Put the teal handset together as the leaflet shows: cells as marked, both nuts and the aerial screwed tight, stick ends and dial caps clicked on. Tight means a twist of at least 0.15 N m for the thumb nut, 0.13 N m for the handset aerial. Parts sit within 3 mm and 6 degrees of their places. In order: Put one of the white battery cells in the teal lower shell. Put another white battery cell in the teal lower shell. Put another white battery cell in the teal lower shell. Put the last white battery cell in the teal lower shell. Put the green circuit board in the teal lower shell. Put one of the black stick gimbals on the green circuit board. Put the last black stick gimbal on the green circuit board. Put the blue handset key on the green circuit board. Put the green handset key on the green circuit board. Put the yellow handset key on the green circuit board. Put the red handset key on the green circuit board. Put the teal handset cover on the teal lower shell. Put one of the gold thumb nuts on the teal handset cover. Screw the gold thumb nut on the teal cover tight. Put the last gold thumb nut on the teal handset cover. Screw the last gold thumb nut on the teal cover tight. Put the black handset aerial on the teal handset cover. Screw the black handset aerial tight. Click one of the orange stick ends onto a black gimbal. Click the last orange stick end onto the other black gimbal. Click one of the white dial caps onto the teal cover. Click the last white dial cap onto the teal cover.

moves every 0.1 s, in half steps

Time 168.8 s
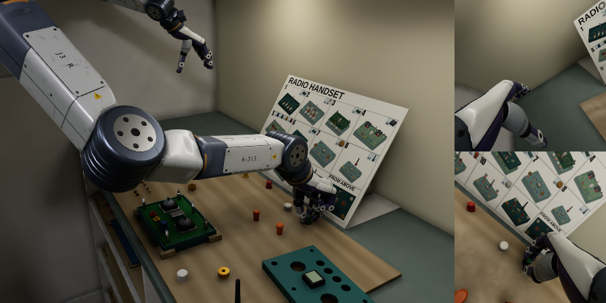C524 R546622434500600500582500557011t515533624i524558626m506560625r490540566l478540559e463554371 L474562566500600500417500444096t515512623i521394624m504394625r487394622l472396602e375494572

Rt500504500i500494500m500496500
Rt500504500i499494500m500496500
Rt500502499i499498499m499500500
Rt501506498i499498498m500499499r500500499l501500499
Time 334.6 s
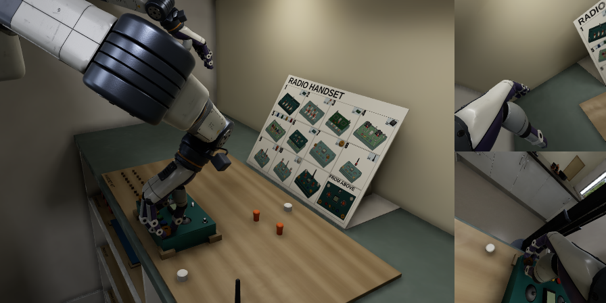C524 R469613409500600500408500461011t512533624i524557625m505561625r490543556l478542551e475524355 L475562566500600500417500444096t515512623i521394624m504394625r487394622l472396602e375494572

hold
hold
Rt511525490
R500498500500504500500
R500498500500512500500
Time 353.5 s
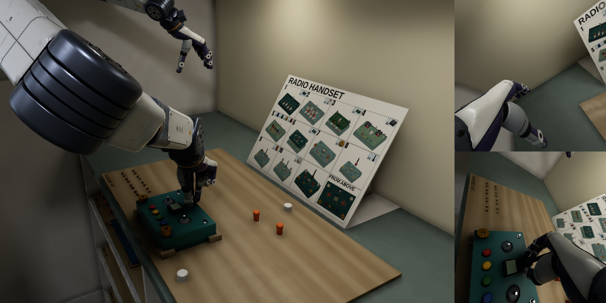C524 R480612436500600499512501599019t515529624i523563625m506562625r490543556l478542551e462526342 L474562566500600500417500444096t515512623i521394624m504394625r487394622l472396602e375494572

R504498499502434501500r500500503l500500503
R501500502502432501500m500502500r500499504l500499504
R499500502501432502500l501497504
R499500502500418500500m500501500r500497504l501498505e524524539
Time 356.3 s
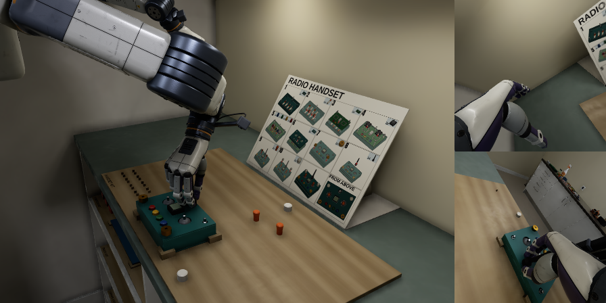C524 R480612436500600500453500412016t514530624i524561626m506560625r490540566l479539560e485531388 L474562566500600500417500444096t515512623i521394624m504394625r487394622l472396602e375494572

R502500499500604500500t501505499i500497499m500499499l500500499e491502459
R502500499500610500500t501510498i499495498m500497498r500501498l500500498
R500500500500608500500t501512497i499493498m500496498r500500497l501500497
R500500500502608499500m500495498r500500497
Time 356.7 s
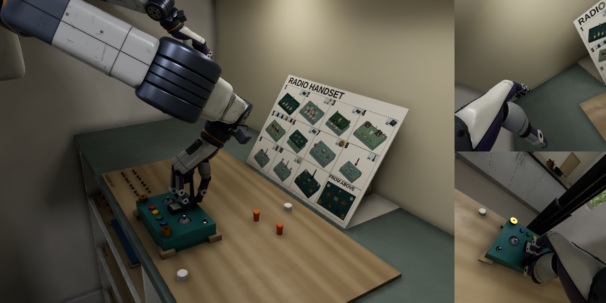C524 R480612436500600499404500471012t514533624i524560625m506560625r490540564l479539557e483532379 L475562566500600500417500444096t515512623i521394624m504394625r487394622l472396602e375494572

R500500500502608499500t502510497r500500497l501500497e479490425
R500500500502610499500r500500497
R500500500501608502500r500500497l500500498
R500500500502610501500r500500497l500500498
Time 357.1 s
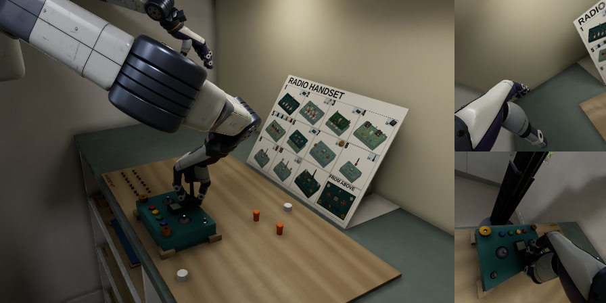C524 R480612436500600499409500541012t515533624i524559625m506559625r490540560l479539555e478530365 L474562566500600500417500444096t515512623i521394624m504394625r487394622l472396602e375494572

R500500500502610499500
R500500500502608499500r500501497l500501498e467462428
R502500499500602500500
R502500499500594500500
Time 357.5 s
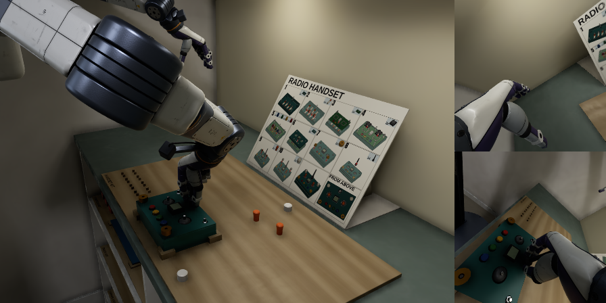C524 R480612436500600499456500590012t515533624i524560625m506559625r490541557l479540552e472524351 L474562566500600500417500444096t515512623i521394624m504394625r487394622l472396602e375494572

R500500500500582500500r500501499l500501499
R500500500502570499500
R500498500502548499500
R500498500502524499500r499501499l500501499
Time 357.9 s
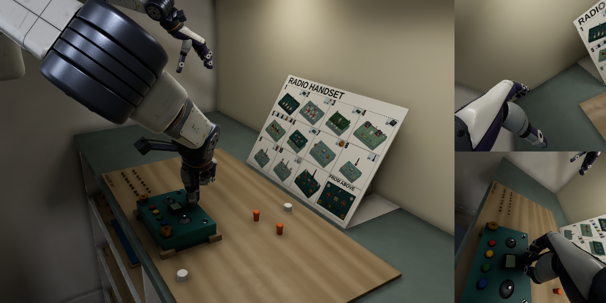C524 R480612436500600500493500600012t515533624i524560625m506559625r490542557l478541552e469520345 L474562566500600500417500444096t515512623i521394624m504394625r487394622l472396602e375494572

R501500502500508500500
R501500502
hold
Rt501508498i499495499m500497499r500501500
R501500502500496500500t500503500i500498500m500499500r500501500
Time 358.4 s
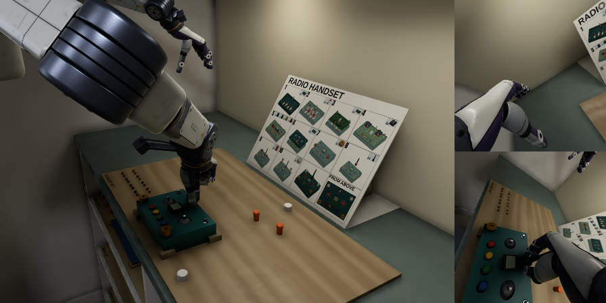C524 R480612436500600500497500600012t515533624i524559625m506559625r490542556l478542551e469520345 L474562566500600500417500444096t515512623i521394624m504394625r487394622l472396602e375494572

R501500502500492500500t500499500i500501500m500501500r500499500
R500500500500484500500t500497500i500504500m500503500r500499500
R500500500500476500500m500504500
R500502500499456498500
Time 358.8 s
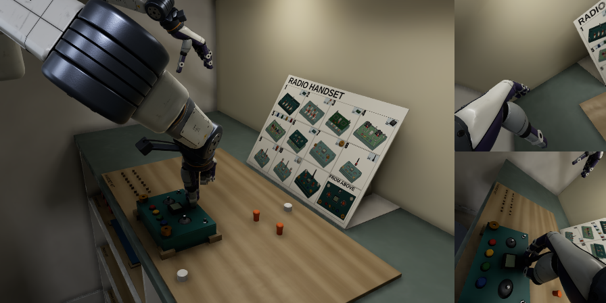C524 R480612436500600500488500599018t515529624i524562626m506562625r490542556l478542551e470520346 L474562566500600500417500444096t515512623i521394624m504394625r487394622l472396602e375494572

R500502500499434498500i500503500m500503500r500499502l500499501
R500500500500412500500r500499506l501497503
R501498502501396502500l500499504
R501500502501390502500l501499503e537532571
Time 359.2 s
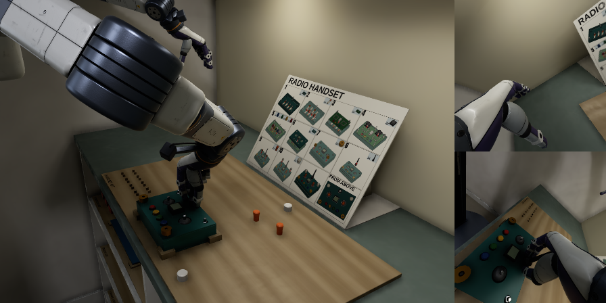C524 R480612436501600500447500585021t515529624i524565626m506565625r490541560l478540553e473525352 L474562566500600500417500444096t515512623i521394624m504394625r487394622l472396602e375494572

R501500502498386501500r500500502l500501504
R500500500498386499500r500500502l501499504
R500500500498386499500r500500502l501499504
R500500500498388499500r500500502e533514586
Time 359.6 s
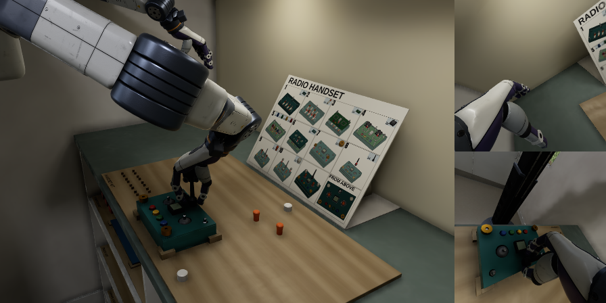C524 R480612437500600501404500527021t515529624i524565626m506565625r490541563l478539558e479530367 L475562566500600500417500444096t515512623i521394624m504394625r487394622l472396602e375494572

R499502498498388499500r500500502
R499502498498386499500i500501500
R499502498498386499500
R500500500498386499500
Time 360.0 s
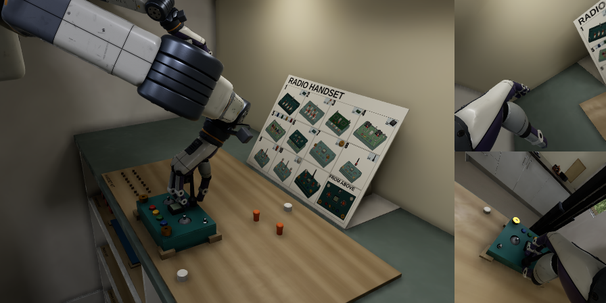C524 R480612437500600501415500448021t515529624i524565625m506564625r490541565l479539560e484531381 L475562566500600500417500444096t515512623i521394624m504394625r487394622l472396602e375494572

R500502500498388499500m500502501e515492552
R502502499498406499500
R501502498499428498500
R499500498500458500500m500503501
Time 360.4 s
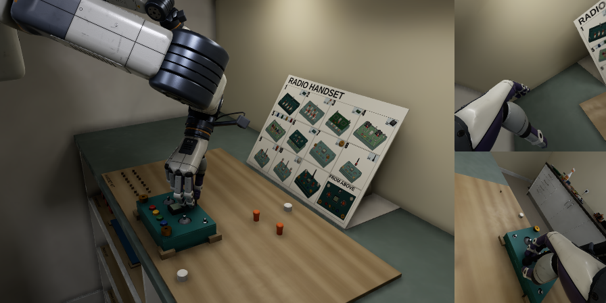C524 R480612437500600500462500408021t515529624i524565625m506564625r490541565l479539560e486530389 L474562566500600500417500444096t515512623i521394624m504394625r487394622l472396602e375494572

Rm500503501
hold
R500502500m500503501
hold
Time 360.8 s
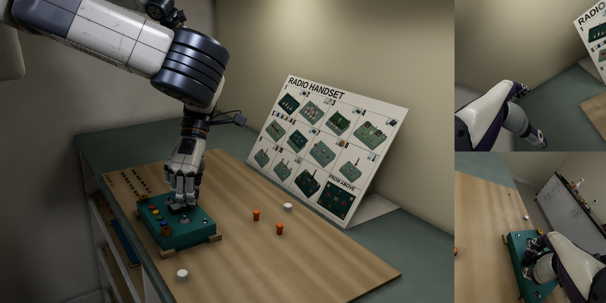C524 R480612437500600500470500405021t515529624i524565625m506565625r490541565l479539560e486530390 L475562566500600500417500444096t515512623i521394624m504394625r487394622l472396602e375494572

R500502500499502498500t500504500i500495500m500496500
R499502498499506498500
R499502498500514500500t500504500i500494500m500495500
R500500500500526500500t500499500i500494500m500495500
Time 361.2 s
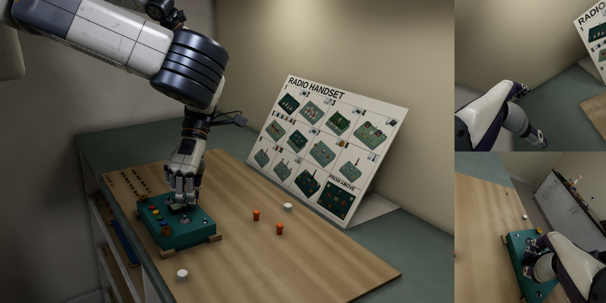C524 R480612436500600500466500406015t515531624i524561626m506561625r490541565l479539560e486530390 L474562566500600500417500444096t515512623i521394624m504394625r487394622l472396602e375494572

R500500500500548500500t500501500i500499500m500499500
R502500499502574499500t501506499i499498499m500499499
R502500501502598499500t502511497i499497498m500497498r500500497l500500498
R500500500502616499500t502509497l501500497e487500446
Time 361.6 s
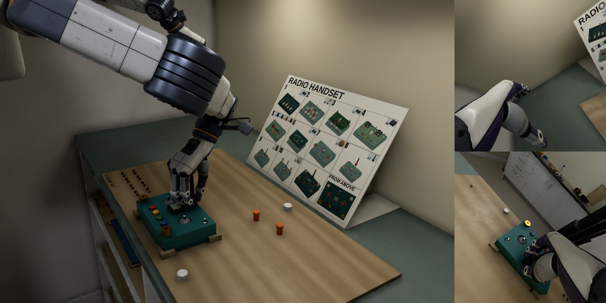C524 R480612436501600500423500436012t515533624i524560625m506560625r490541564l479539558e485531385 L475562566500600500417500444096t515512623i521394624m504394625r487394622l472396602e375494572

R500500500500622500500i499496499r500500497
R500500500500624500500t501508498i499495498m500496498r500500497l501501497
R500500500502626501500t501509498i499494498
R500498500502626499500t502510497m499495498r500500497l500500498e469480405
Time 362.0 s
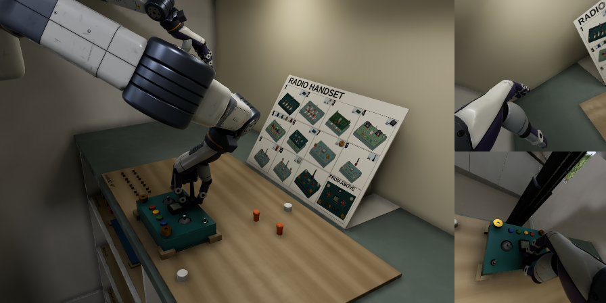C524 R480612436500600499401500513012t514533624i524559625m507560625r490541561l479540555e481531371 L474562566500600500417500444096t515512623i521394624m504394625r487394622l472396602e375494572

R500498500502624499500r500501497l500500498
R500498500502624499500l500500498
R500498500504622499500r500501497l500501498
R500498500502610499500
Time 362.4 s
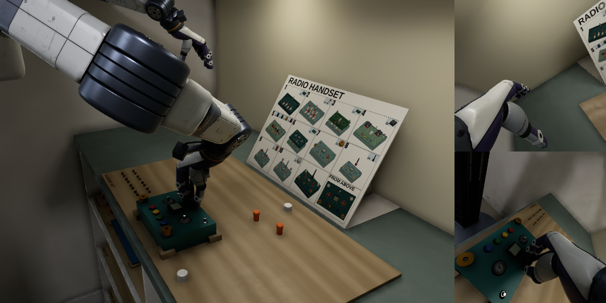C524 R480612436500600499441501580011t515533624i524559625m506559625r490541557l479540553e474526354 L475562566500600500417500444096t515512623i521394624m504394625r487394622l472396602e375494572

R500500500501600498500
R500500500501588498500i498494498r500501499l500501499
R500498500502574499500e486474473
R500498500502546501500t501507498i498495498m501497499r499501499l500501499
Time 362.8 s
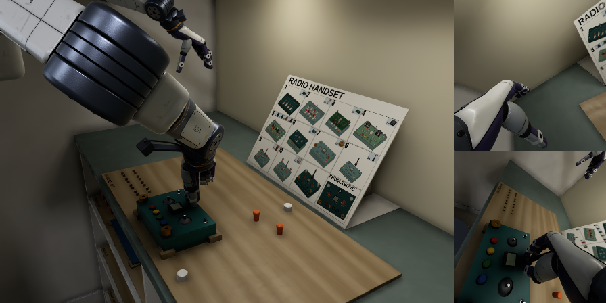C524 R480612436500600499491501600011t515533624i524560625m506559625r490542556l478541551e469520346 L474562566500600500417500444096t515512623i521394624m504394625r487394622l472396602e375494572

R501498502502522499500t501506499i499496499m501498500
Rm500498499
hold
Rt501507498
Rt501504499i499497499m500499499
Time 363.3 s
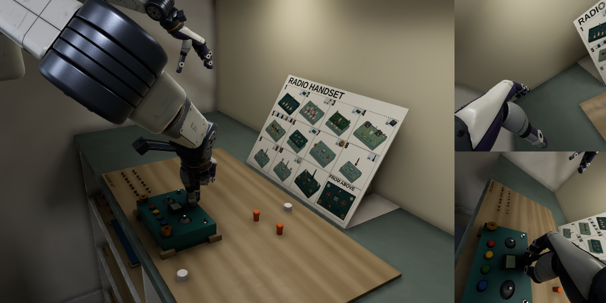C524 R480612436501600500496500600012t515533624i524560625m506559625r489542556l478542551e469520345 L474562566500600500417500444096t515512623i521394624m504394625r487394622l472396602e375494572

R500500500501496502500t500501500i500499500m501500500
R500500500501490502500t500498500i500502500m500502500
R500500500501482502500t500496500i500504500m500504500
R500500500498468501500i500504500m500504500
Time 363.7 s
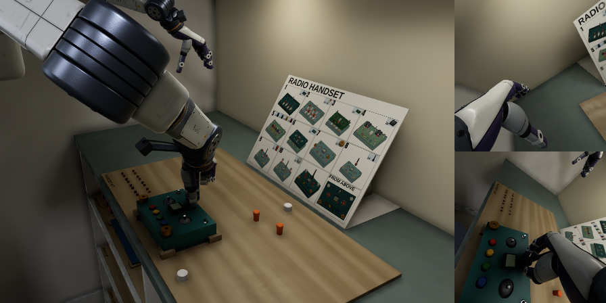C524 R480612436500600500488500599018t514530624i524562625m506562625r489542556l478542551e469520346 L474562566500600500417500444096t515512623i521394624m504394625r487394622l472396602e375494572

R500500500498446501500i500503500
R500500500500424500500i500502500m500502500r501498503l500499501
R501500502500404500500r500498506l501498505
R501500502500392500500r500499505l501499504e534532563
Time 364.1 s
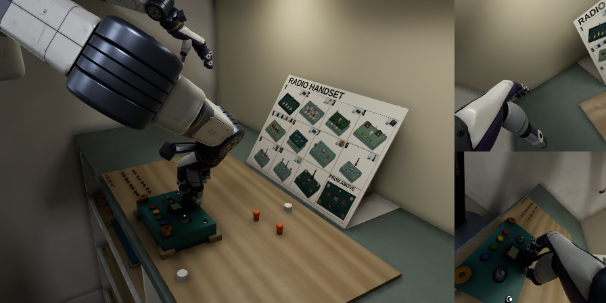C524 R480612436500600500441500581022t514528624i524565626m506565625r490540560l478540554e472523351 L474562566500600500417500444096t515512623i521394624m504394625r487394622l472396602e375494572

R501500502500386500500r500500503l500499503
R500500500500386500500r500500502l501498503
R500500500498386501500r500500502
R500500500498388501500r500500502l501499502e533518588
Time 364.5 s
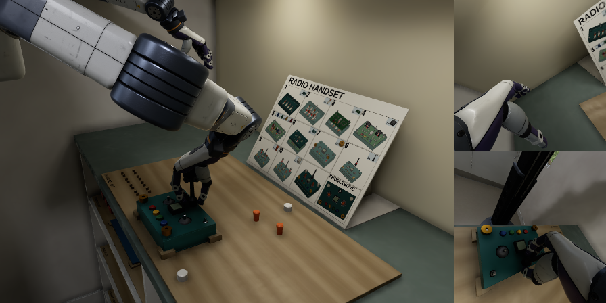C524 R480612437500600501402500520022t514528624i524565625m506565625r490541563l479538558e479529365 L475562566500600500417500444096t515512623i521394624m504394625r487394622l472396602e375494572

R500502500498388499500r500500502
R499502498498386499500i500501500r500500502l500501501
R499502498498386499500r500500502e521504573
R499502498498386499500l500501501
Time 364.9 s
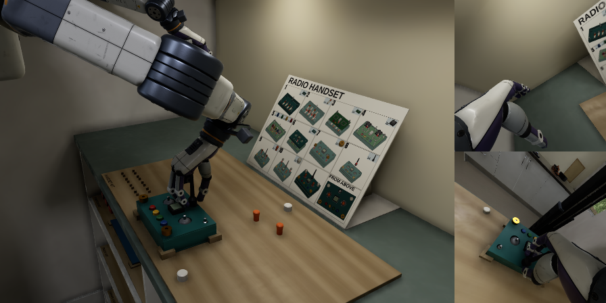C524 R480612437499600501414500448021t514528624i524565625m506564624r490540565l479539559e484531380 L474562566500600500417500444096t515512623i521394624m504394625r487394622l472396602e375494572

R499502498499388498500m500501501
R500502500499394498500
R499502498498414499500e510490535
R499502498498440499500m501504502
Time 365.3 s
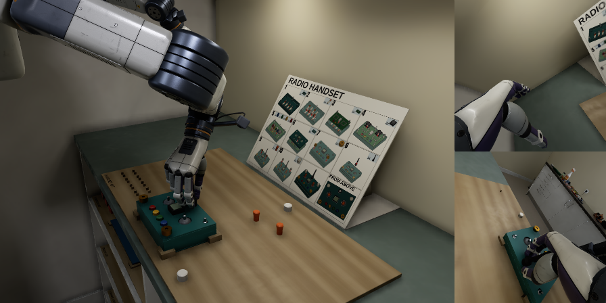C524 R480612437500600500462500408021t514528624i524565625m506563624r490540566l479539559e486530389 L474562566500600500417500444096t515512623i521394624m504394625r487394622l472396602e375494572

R499502498499468498500
R500502500500488500500m501504502
Rm500504501
Rm500505501
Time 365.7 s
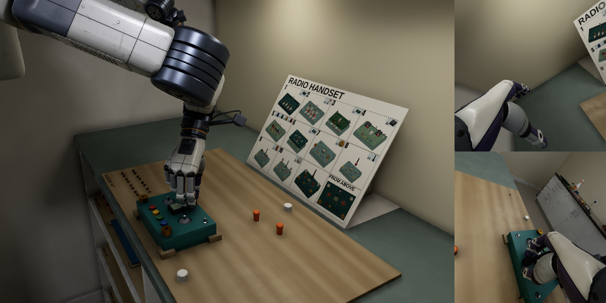C524 R480612437500600500470500404021t514528624i524565625m507564625r490540566l479539559e486529390 L474562566500600500417500444096t515512623i521394624m504394625r487394622l472396602e375494572

Rt501504500i500496500m500498501
R499500498500504500500t501505500i500495500m500496500
R499500498501508498500t500505500i500495500m500495500
R501500498501520498500t500500499i500495500m500494500
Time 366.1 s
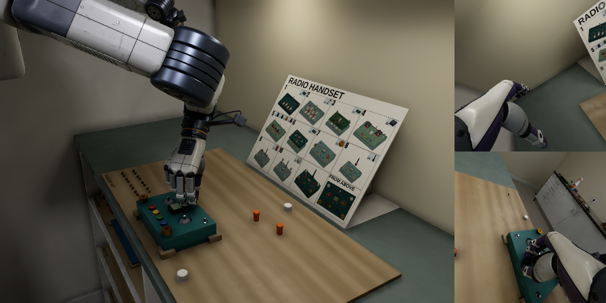C524 R480612437500600500467500405015t515531625i524561626m507560626r490540566l479539559e486529390 L474562566500600500417500444096t515512623i521394624m504394625r487394622l472396602e375494572

R501500498500534500500i500495500m500497500
R501500498500560500500t501506499i499498499m499498499
R501500502500584500500t502512498i499499499m499497498r500500498l500500498
R501502502500606500500t502514497i499499498m499496497r500500497l501500497
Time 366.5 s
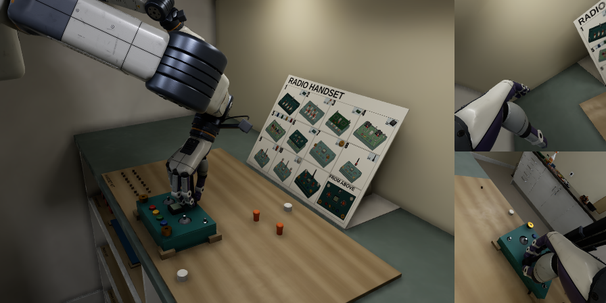C524 R480612436501600500431500427012t515532624i524560625m506560626r490541565l479539558e485531386 L474562566500600500417500444096t515512623i521394624m504394625r487394622l472396602e375494572

R500502500501616502500i499496499m500495497e485502440
R499500498502624499500i499495498m500495497r500500497l501501497
R499500498502626499500r500500497
R499500498502626499500l500500498e470486409
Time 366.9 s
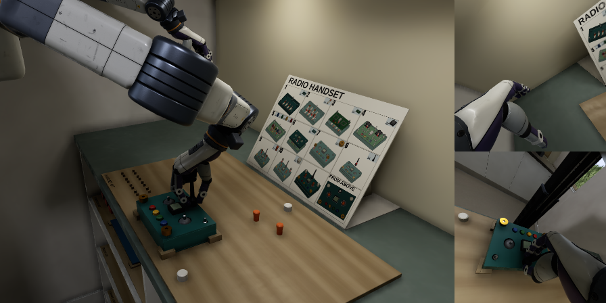C524 R480612436501600499400501499011t514533624i524559625m506560625r490540561l479540555e482531374 L475562566500600500417500444096t515512623i521394624m504394625r487394622l472396602e375494572

R499500498502626501500r500500497l500500498
R499500498502626499500
R499500498502626499500m500494498r500501497l500501498
R500498500502620499500e465458421
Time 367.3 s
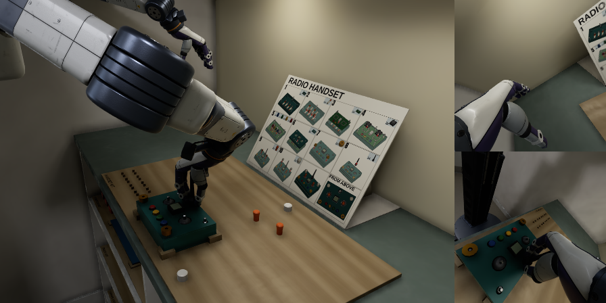C524 R480612436500600499431501573011t514534624i524560625m506560625r490541558l479540552e475527357 L474562566500600500417500444096t515512623i521394624m504394625r487394622l472396602e375494572

R500500500502610499500
R500500500502598499500r500501499l500501499
R500500500502582499500
R500498500502562499500
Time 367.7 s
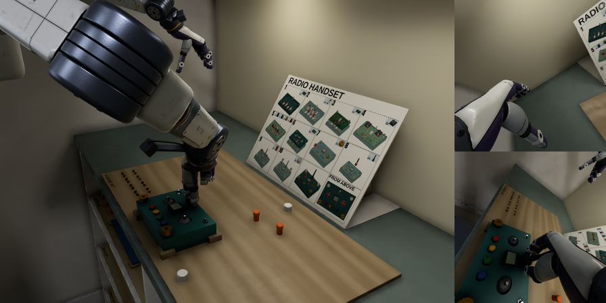C524 R480612436500600499481501598011t515534624i524560625m506560625r490542557l478541551e470520347 L474562566500600500417500444096t515512623i521394624m504394625r487394622l472396602e375494572

R500498500502534499500t502508498i499495499m500495498r499501499
Rt501506498i499496499m500496498
hold
hold
R501500502500496500500t501504499i499498499m500497499
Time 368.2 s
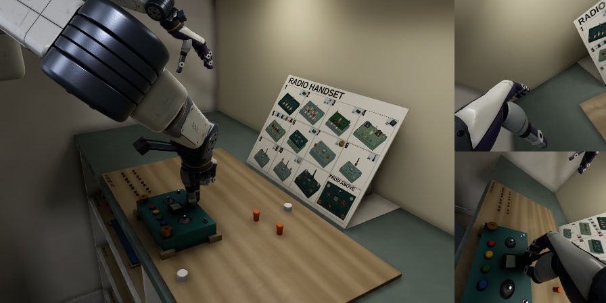C524 R480612436500600500496500600012t515533624i524560625m506560625r490543556l478542551e469519345 L475562566500600500417500444096t515512623i521394624m504394625r487394622l472396602e375494572

R499500502500492500500t500501500i500499500m500499500
R499500502500484500500t500499500i500502500m500502500
R500500500500474500500t500497500i500504500m500504500
R500502500500452500500t500497500i500504500m500504500
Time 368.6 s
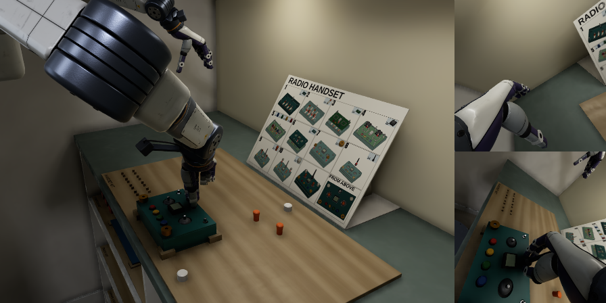C524 R480612436500600500489500599015t515531624i524561625m506561625r490543556l478542551e470520346 L474562566500600500417500444096t515512623i521394624m504394625r487394622l472396602e375494572

R500500500500430500500
R499500502500410500500m500502500r500499502l500499501
R501498502500396500500i500501500r500499504l501497503
R501500502500390500500r501497505l501498505e537532571
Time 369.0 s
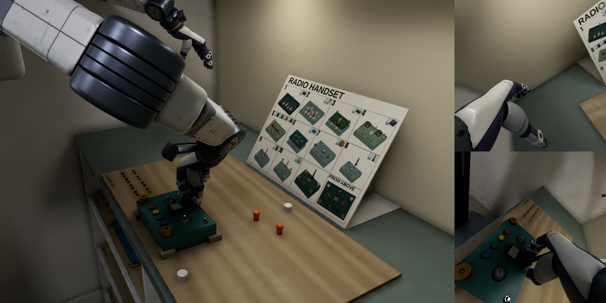C524 R480612436501600500438500578021t515529624i524565625m506565625r490542558l478540552e474524353 L474562566500600500417500444096t515512623i521394624m504394625r487394622l472396602e375494572

R500500500498386501500r500499506l500499503
R500500500498386501500l500500502
R500500500498386501500r500501503l500500502
R500502500498386499500r500500502e531514587
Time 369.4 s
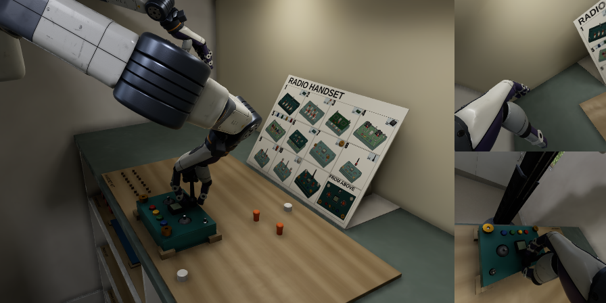C524 R480612437500600501401500515021t515529624i524564625m506565625r490540564l478539556e480530368 L475562566500600500417500444096t515512623i521394624m504394625r487394622l472396602e375494572

R499502498498386499500r500500502l501500502
R501502498498388499500l501500502
R499500498498386499500
R499502498498386499500e517494560
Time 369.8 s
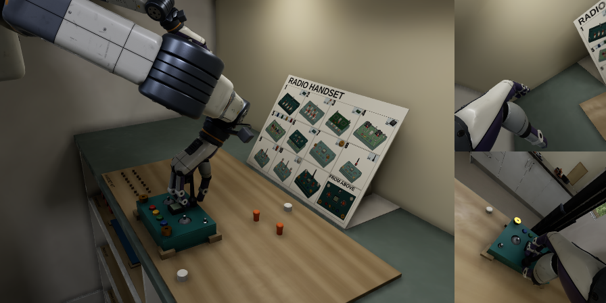C524 R480612437499600501417500445021t515529624i524565625m506564625r490540566l479539559e484531382 L474562566500600500417500444096t515512623i521394624m504394625r487394622l472396602e375494572

R499502498499390498500
R502502499499408498500m500503501
R500502500499430498500
R500502500499460498500m500504501
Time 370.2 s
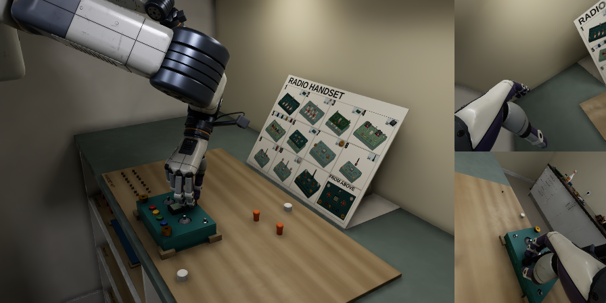C524 R480612437500600501464500407021t515529624i524565625m506564625r490540566l479539559e486529389 L474562566500600500417500444096t515512623i521394624m504394625r487394622l472396602e375494572

hold
Rm500504502
hold
hold
R499502498500504500500t500505500i500496500m500496500l500500501
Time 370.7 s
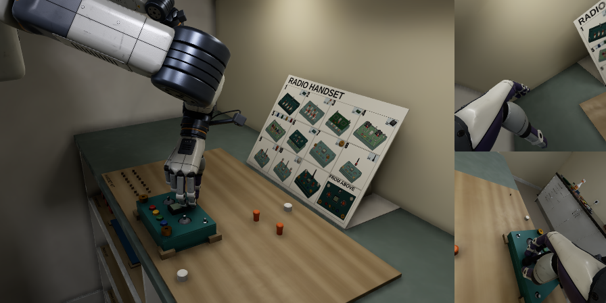C524 R480612437500600500471500404021t515529624i524565625m506564625r490540566l479539559e486529390 L474562566500600500417500444096t515512623i521394624m504394625r487394622l472396602e375494572

R499502496500510500500m500495500
R499502498500522500500t500505500i500495500m500495500
R499500498500538500500t501500500i500495500m500495500
R500500500500564500500i500495500m500495500
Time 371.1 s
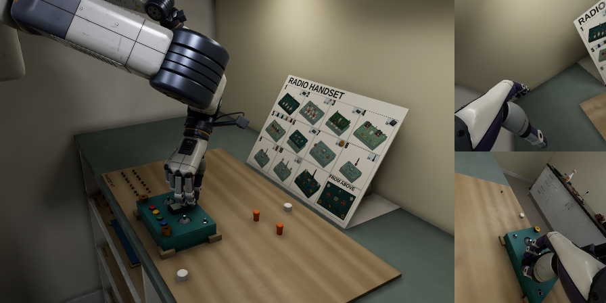C524 R480612436500600500455500411014t514530625i524560626m506559626r490540566l479539560e486530389 L474562566500600500417500444096t515512623i521394624m504394625r487394622l472396602e375494572

R500500500500590500500t501506499i499499500m500498499
R502502499500610500500t502512497i499499499m500498498r500500498l500500498e489502455
R502502499500620500500t502515496i499497498m500496497r500500497l501500497
R502500499500626500500i499496498
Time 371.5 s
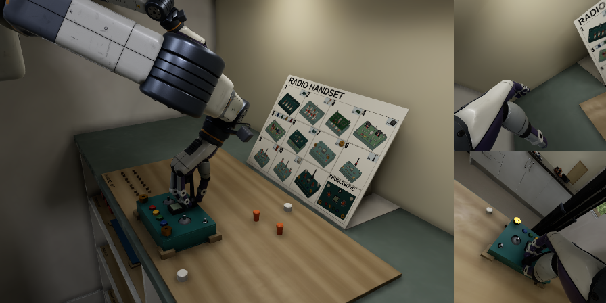C524 R480612437500600499407500463012t514533624i524560625m507559625r490540564l479539558e484531381 L475562566500600500417500444096t515512623i521394624m504394625r487394622l472396602e375494572

R499500498500624500500i499494498m499493497r500500497l501501497
R499500496502624499500r500500497e470484409
R499500498502626499500l500500498
R499500498502628499500m500494498r500500497l500500498
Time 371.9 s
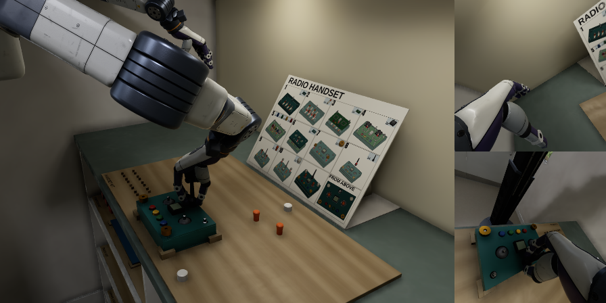C524 R480612436500600499405501533012t514533624i524560625m506559625r490540561l479540555e479529365 L475562566500600500417500444096t515512623i521394624m504394625r487394622l472396602e375494572

R499500498502626499500
R499500498502618499500r500501497l500501498e463460419
R499500498502608499500
R499500498501594498500
